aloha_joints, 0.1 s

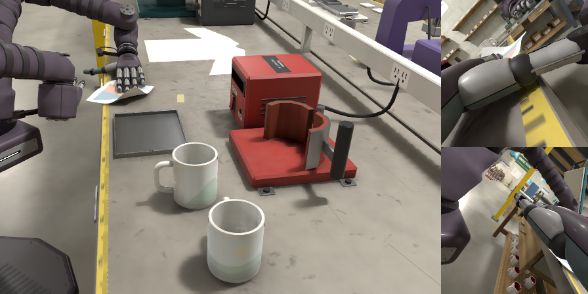R joints -8 60 50 107 16 40 -98, 239 260 845, -36 33 -88, -64 59 48, 32, tips 61 118 82, 27 160 110, 4 170 117, -18 161 111, -42 136 96. L joints -34 -58 -81 115 -9 67 -99, 228 502 815, 32 -28 -90, -61 67 -42, 114, tips 135 12 32, 27 -161 109, 4 -172 115, -18 -161 111, -41 -136 96. Torso joints 425. Camera 1119 -381 1366, -45 74 -50, 84 54 3
[-0.593, -1.008, -1.406, 2.010, -0.162, 1.173, -1.720, 1.00, 0.135, 0.012, 0.032, 0.027, -0.161, 0.109, 0.004, -0.172, 0.115, -0.018, -0.161, 0.111, -0.041, -0.136, 0.096, -0.148, 1.049, 0.866, 1.867, 0.285, 0.703, -1.708, 0.28, 0.061, 0.118, 0.082, 0.027, 0.160, 0.110, 0.004, 0.170, 0.117, -0.018, 0.161, 0.111, -0.042, 0.136, 0.096, 0.425]

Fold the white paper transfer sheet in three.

[-0.575, -0.997, -1.404, 2.030, -0.165, 1.151, -1.713, 1.00, 0.135, 0.013, 0.032, 0.027, -0.160, 0.110, 0.005, -0.171, 0.116, -0.018, -0.161, 0.111, -0.041, -0.137, 0.095, -0.149, 1.049, 0.866, 1.866, 0.285, 0.704, -1.707, 0.28, 0.061, 0.118, 0.083, 0.027, 0.160, 0.110, 0.004, 0.171, 0.116, -0.018, 0.161, 0.111, -0.042, 0.136, 0.096, 0.425]
